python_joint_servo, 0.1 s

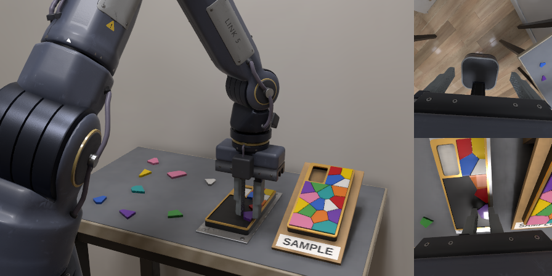R joints 31 24 -43 111 18 32 -36, 204 -541 32, 0 0 -100, -72 -69 0, 20. L joints -39 35 -5 82 -14 75 39, 446 -7 251, 0 0 -100, 0 -100 0, 110. Torso joints 505. Base. Camera -484 -191 437, 88 -35 -33, -37 -93 0
right.servo_j([0.545, 0.421, -0.749, 1.946, 0.309, 0.560, -0.629])
right.gripper.move(0.020)
left.servo_j([-0.672, 0.607, -0.089, 1.439, -0.246, 1.306, 0.683])
left.gripper.move(0.110)
torso.move(0.505)
base.move(0.000, 0.000, 0.000)

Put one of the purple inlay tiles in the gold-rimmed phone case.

right.servo_j([0.555, 0.426, -0.742, 1.944, 0.315, 0.557, -0.636])
right.gripper.move(0.015)
